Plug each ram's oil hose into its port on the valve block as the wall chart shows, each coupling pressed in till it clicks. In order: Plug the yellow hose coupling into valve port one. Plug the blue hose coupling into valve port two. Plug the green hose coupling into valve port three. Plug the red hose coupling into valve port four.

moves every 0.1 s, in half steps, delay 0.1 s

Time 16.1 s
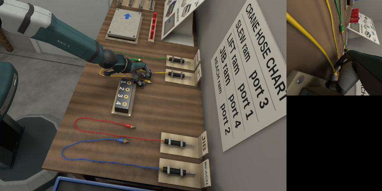C555 R527664379561568460554500584007t517530606i518560607m506544570e411575358

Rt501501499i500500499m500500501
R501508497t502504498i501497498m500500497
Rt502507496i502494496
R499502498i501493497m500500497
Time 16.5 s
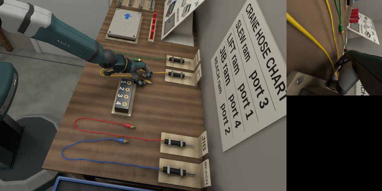C555 R527664379562568460554500584004t517532606i518559607m506544574e411575358

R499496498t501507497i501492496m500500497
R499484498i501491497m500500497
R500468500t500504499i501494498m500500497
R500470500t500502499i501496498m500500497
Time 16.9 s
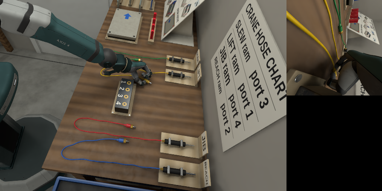C555 R527663379561568460554500584003t518534606i518559607m507544569e410575358

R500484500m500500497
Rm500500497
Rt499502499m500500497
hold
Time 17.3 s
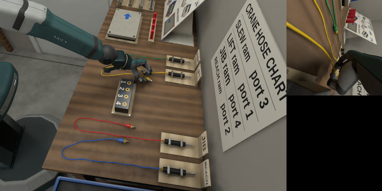C555 R527659379561568460554500584002t518534606i519558607m507544566e408573358

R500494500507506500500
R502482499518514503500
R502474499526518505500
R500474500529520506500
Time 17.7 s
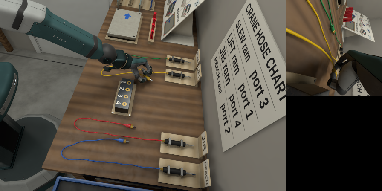C555 R527657379559571462558495581002t518534606i519559608m507544564e408573357

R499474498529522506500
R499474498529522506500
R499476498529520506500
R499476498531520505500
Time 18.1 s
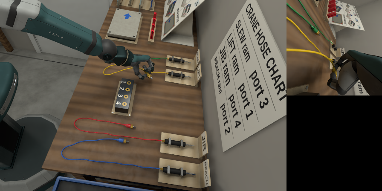C555 R526652379550582470571482568002t518534606i519559608m507544564e406571356

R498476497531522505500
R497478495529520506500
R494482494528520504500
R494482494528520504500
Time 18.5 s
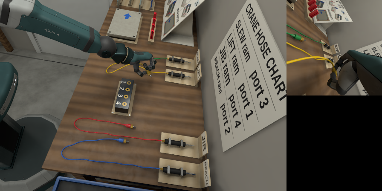C555 R526647379542589482581471551002t518534606i519559608m507544564e403569355

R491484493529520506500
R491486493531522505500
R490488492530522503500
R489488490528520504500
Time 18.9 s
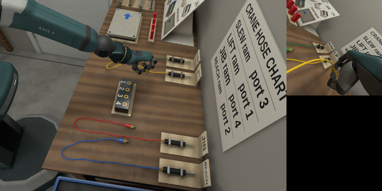C555 R524644378537593497589465529002t518534606i519559608m507544564e401567354

R487490489528520504500
R484492489529520506500
R484494489531522505500
R484496489530522503500
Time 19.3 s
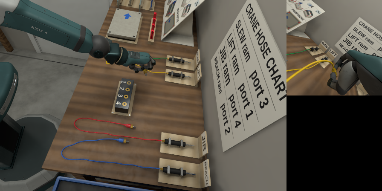C555 R521642377535593512593464507002t518534606i519559608m507544564e397565352

R483496487528520504500
R480498486528520504500
R479500484530520503500
R479500484530520503500
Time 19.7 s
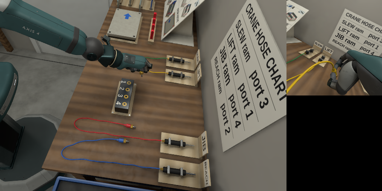C555 R517641375535590527593468484002t518534606i519559608m507544564e394563351

R477502485530520503500
R477502485530520503500
R477502485528520504500
R477502485528520504500
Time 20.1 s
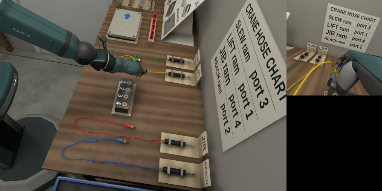C555 R512641372539583541590476463002t517534606i519559608m507544564e390561350

R477502485530520503500
R478504487530520503500
R482514490529520501500
R489530493524516502500
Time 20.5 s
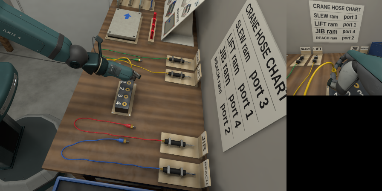C555 R507641370544573552583488445002t517534606i519559608m507544564e386559349

R495532496517512501500
R499522498508506502500
R500510500
R500502500500500500500
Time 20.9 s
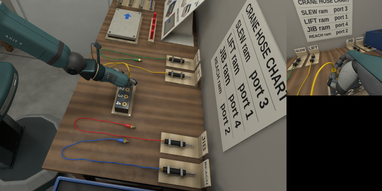C555 R506646369548566557578498437002t517534606i519559608m507544564e388560349

hold
hold
hold
hold
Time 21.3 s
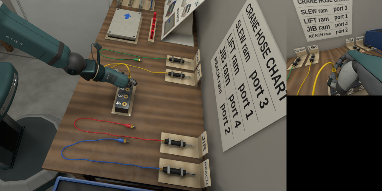C555 R506647369548566557578498437002t517534606i519559608m507544564e388560349

hold
hold
hold
hold
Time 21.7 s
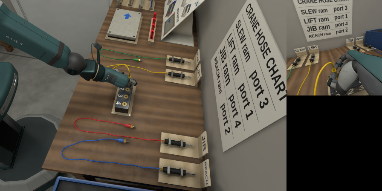C555 R506647369548566557578498437002t517534606i519559608m507544564e388560349

R501502502
R499504503
R498506501
R500508500
R500510500
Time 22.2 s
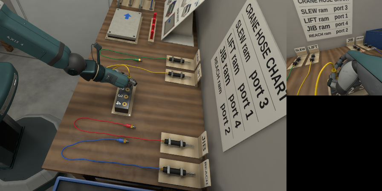C555 R506648369548566557578498437002t517534606i519559608m507544564e388560349

R500510500
R500510500i501495497m500501500
R500506500i501494497
Rt500503499i501493497m500501499
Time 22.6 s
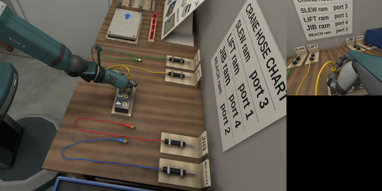C555 R506649369548566557578498437003t518534606i519558607m507544564e390561349

Rt500504498i501493496
R500502500t500506498i501491496
R500508500i501491495
R498514501
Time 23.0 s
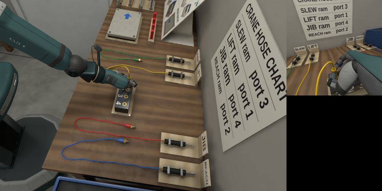C555 R506649369548566557578497437003t518534606i518558607m507545563e390561349

R497518502t500506497
R498518501
R496522500
R497526502
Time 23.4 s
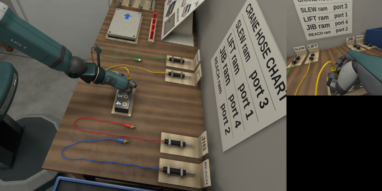C555 R506651369549566557578497437003t519534606i518558607m507545563e391561349

Rt499507497i501492497
R497522502
R496508500
R498502501
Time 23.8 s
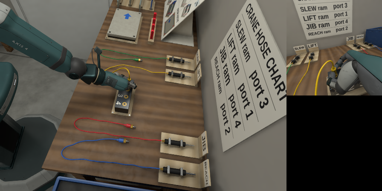C555 R506652369549566557578497437003t519534605i518559607m507545563e392562349

R498496501
R498492501
R500492500
hold
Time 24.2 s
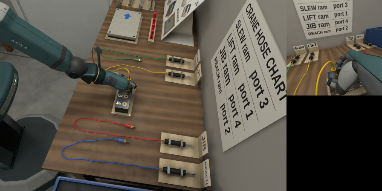C555 R506651369548566557578498437003t518534606i518559608m507545563e391562349

hold
Rt502509496i502490495
Rt501507497i501493496
R498496501t500502499i500497499
Rt500499500i500501500
Rt500497500i499504500
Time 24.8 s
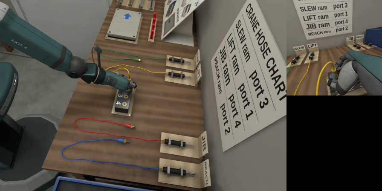C555 R506651369548566557578498437003t517534606i518558608m507545563e391561349

Rt500495500i499505499
Rt500493501i499507499m500499505
Rt500497500i499504500m500499506
Ri500502500m500500506
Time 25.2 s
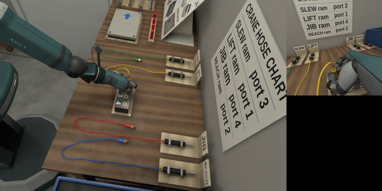C555 R506650369548566557578498437010t517529607i518564608m507545564e390561349

R498500497t500497500i500504500m500500506
R485490483496500500500t500497500m500500505
R473480467490500499500m500499504
R473478458483498499500
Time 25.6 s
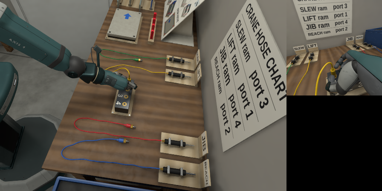C555 R505650368548567556578497437016t517525607i517568608m507544572e389561348

R481482456477494500500
R493486460470490501500
R499490463467486503500m500500501
R503492466464484503500
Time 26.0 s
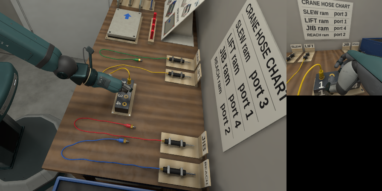C555 R500646359546575547580486442017t517525607i517570608m507543574e382558346

R502494464464484503500
R502494464467484503500
R503492466467484503500
R503492466467484503500
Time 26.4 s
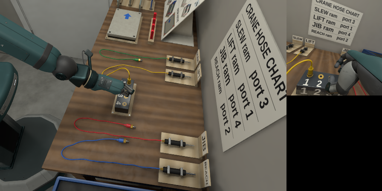C555 R500645351540587530587475458017t517524607i517570608m507543574e381558345

R501494467467484503500
R501494467467482503500
R501494467465482504500
R503494466466482506500
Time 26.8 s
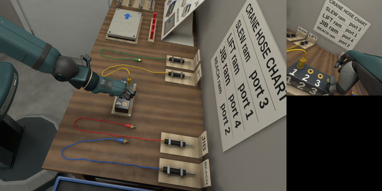C555 R501644343535593512592469476017t517524607i517570608m507543574e381558344

R503494466468482505500
R501496467468482505500
R501496467468482505500
R501496467468482505500
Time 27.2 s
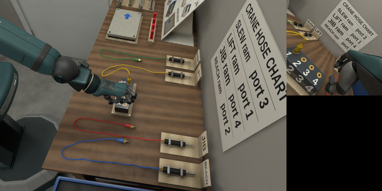C555 R501643335531595492595469497017t517524607i517570608m507543574e381558343

R501496467468482505500
R500496465467482508500
R500496465467482508500
R501498467469482507500
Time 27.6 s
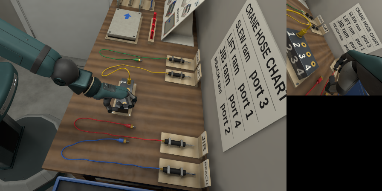C555 R501642327529592473595475518017t517524607i517570608m507543574e382558342

R501498467469482507500
R500502465467480508500
R500508465467480508500
R500518465469480507500
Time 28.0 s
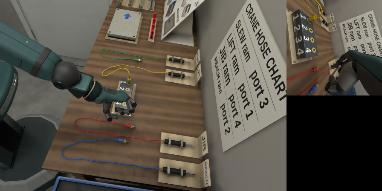C555 R501641319529585456592487537017t517524607i517570608m507543574e383558341

R500530465470482508500
R499544468472482507500
R500556469474484506500
R500562472476484507500
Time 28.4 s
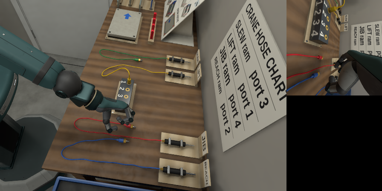C555 R502647312532575442586502551017t517524607i517570608m507543574e387560339

R499558475479486508500
R500536484488492503500
hold
R498500501500500500500
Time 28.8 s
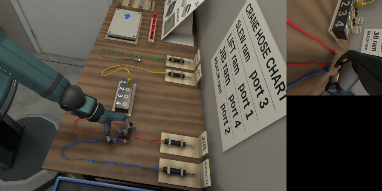C555 R502658306535568435580514558017t517524607i517570608m507543574e393563337

hold
R500502500
R500514500
R499524498
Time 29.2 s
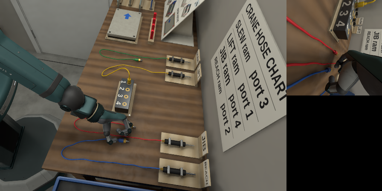C555 R502659306535568435580514558017t517524607i517570608m507543574e393563337

R498520489500502500500
R498508480502504499500
R497502476501506497500
R497502476502506496500
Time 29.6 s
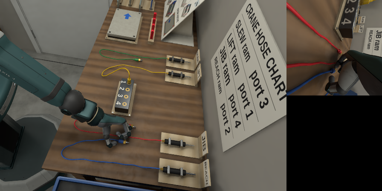C555 R501662304534568435581513556017t517524607i517570608m507543574e395564336

R495502475502508496500
R495500475503510493500
R492500475505510492500
R488502477505510492500
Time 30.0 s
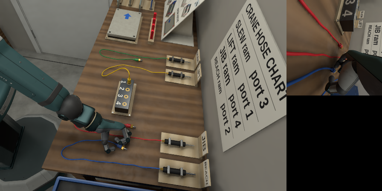C555 R500663299533568434585509552017t517524607i517570608m507543574e395565334

R487502478506510490500
R489502478506510490500
R494502485503506493500
hold
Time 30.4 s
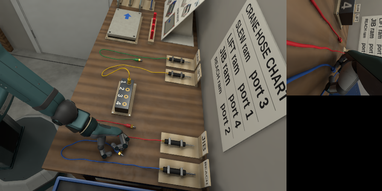C555 R498663294532568434589501545017t517524607i517570608m507543574e395564333

hold
R500498500500500500500
R500500500
R502506499
R503510498t500505500i500495500
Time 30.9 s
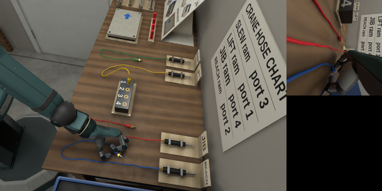C555 R498663294532568434590500544017t517524607i517570608m507543574e395564333

hold
Ri500495500
R500504500t501502500i501495500
Ri501495500
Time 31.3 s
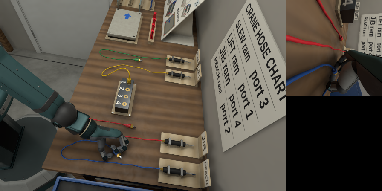C555 R498664293532568434590500544011t517528607i517566608m507543574e396565332

Rt501502500i501495500
Rt501503500i501495500
Rt501503500i501495500
Rt500504500i500495500
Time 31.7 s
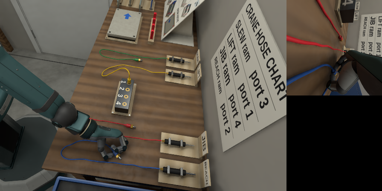C555 R498664293533568434590500544007t517530607i518561608m507543574e396565332

Rt500500499i500498499
Rt501503498i501496498m500500498
Rt501506497i501493496m500500497
R497504499t501507497m500500497
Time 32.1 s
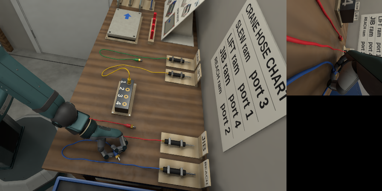C555 R498664293533568434590500544004t517532606i518559608m507543574e396565332

R497496499t501507497i502492496m500500497
R497488499t501507497i502491496m500500497
R500474500t500506498i501492497m500500497
R500466500t500503499i500495498m500500497
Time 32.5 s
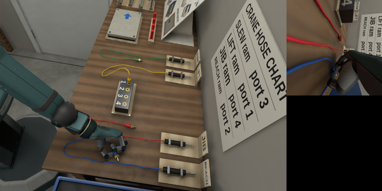C555 R498663293532568434590500544002t518534606i519559608m507543570e395564333

R500478500t499502499i500496498m500500497
Rt500502499m500500497
Rm500500497
Rm500501498
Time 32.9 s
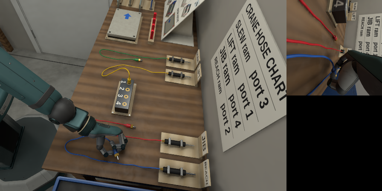C555 R498658293532568434590500544002t518533606i518558608m507543566e392563334

R499496503502502499500
R500482512514508496500
R503468524525514492500
R503462528532518491500
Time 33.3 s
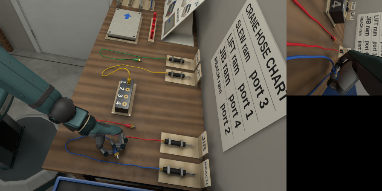C555 R498657295531571437591497542003t518533606i518558608m507544564e391562334

R504462530532518491500
R504462530532518491500
R505466532533518492500
R504470535533516492500
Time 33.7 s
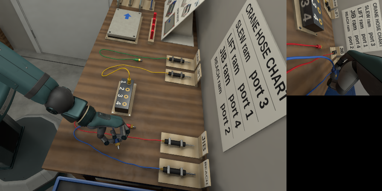C555 R499649301529582451595482527003t518533606i518558608m507544564e386560337

R503474536533516492500
R504476537533516492500
R505480539533516492500
R506484541533516492500
